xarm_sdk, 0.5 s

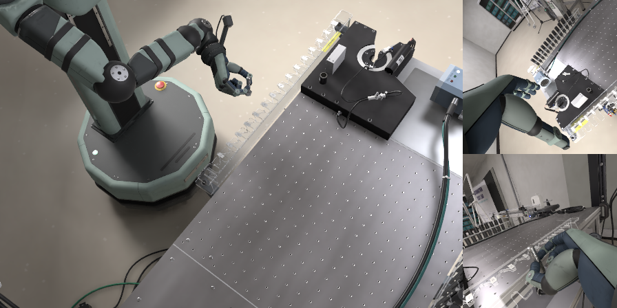R 522 42 71, 89 26 -38, 33 -93 14, 1, tips 14 28 90, 16 46 91, 5 37 56, -8 35 50. L 530 246 349, 0 0 -100, -100 0 0, 81, tips 13 10 103, 18 -89 104, 3 -89 105, -11 -90 102. Camera 1012 -523 1110, -35 33 -88, 79 61 -8
right.set_servo_cartesian([522.0, 41.9, 71.2, 160.0, -66.5, 37.8])
right.set_gripper_position(12)
right.move_thumb(14.5, 27.7, 90.4)
right.move_index(15.6, 46.4, 90.7)
right.move_middle(5.4, 36.6, 55.8)
right.move_ring(-8.4, 34.9, 50.0)
left.set_servo_cartesian([530.4, 246.1, 348.8, 179.9, 0.0, -90.0])
left.set_gripper_position(850)
left.move_thumb(12.6, 10.3, 103.3)
left.move_index(17.8, -89.0, 104.3)
left.move_middle(3.4, -89.5, 105.3)
left.move_ring(-10.6, -90.1, 102.1)

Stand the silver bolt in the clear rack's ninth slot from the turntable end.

right.set_servo_cartesian([533.8, 46.4, 34.7, 180.6, -70.0, 2.7])
right.set_gripper_position(0)
right.move_thumb(14.7, 30.9, 89.4)
right.move_index(16.0, 43.8, 89.4)
right.move_middle(5.4, 36.6, 55.9)
right.move_ring(-8.3, 34.9, 50.4)
left.set_servo_cartesian([530.4, 246.6, 348.7, 179.9, 0.0, -90.0])
